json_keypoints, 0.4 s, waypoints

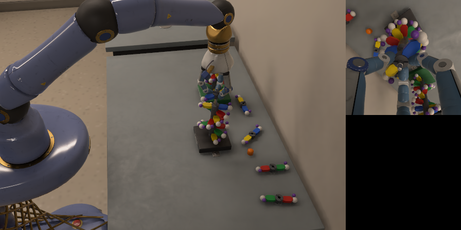R 632 79 992, 3 -5 -100, -42 90 -6, 17, tips 0 -22 146, 13 8 145, -10 6 145. Base. Camera 380 -711 1675, 11 72 -69, 99 -15 0
{"arm": {"points": [628.5, 85.0, 1111.8, 639.9, 61.6, 993.2, 624.2, 95.4, 990.9], "thumb": [0.0, -22.2, 146.4], "index": [13.3, 8.5, 144.7], "middle": [-10.4, 6.1, 144.8]}, "base": [0.0, 0.0, 0.000]}

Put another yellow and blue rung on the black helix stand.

{"arm": {"points": [628.9, 85.3, 1091.4, 637.3, 68.9, 972.3, 627.7, 88.9, 971.0], "thumb": [0.0, -11.7, 142.4], "index": [10.1, 0.7, 141.6], "middle": [-11.1, 3.4, 145.2]}, "base": [0.0, 0.1, 0.000]}
